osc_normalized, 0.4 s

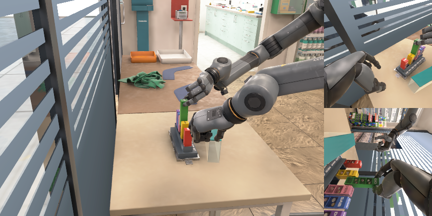R 685 -13 183, 84 14 -53, 2 96 28, 6, tips 16 30 123, 25 62 124, 6 45 63, -14 43 56. L 654 224 172, -9 -42 -90, -98 20 1, 28, tips 17 -16 123, 26 -77 125, 6 -44 75, -13 -40 66. Base. Camera 807 884 552, -4 -91 -40, -100 4 1

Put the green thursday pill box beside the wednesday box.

[-0.004, -0.001, -0.057, 0.000, 0.000, 0.000, 1.00, 0.000, 0.000, 0.000, 0.000, 0.000, 0.000, 0.000, 0.000, 0.000, 0.000, 0.000, 0.000, 0.000, 0.000, 0.000, 0.000, 0.000, 0.000, 0.42, 0.000, 0.000, 0.000, 0.000, 0.000, 0.000, 0.000, 0.000, 0.000, 0.000, 0.000, 0.000, 0.000, 0.000, 0.000]
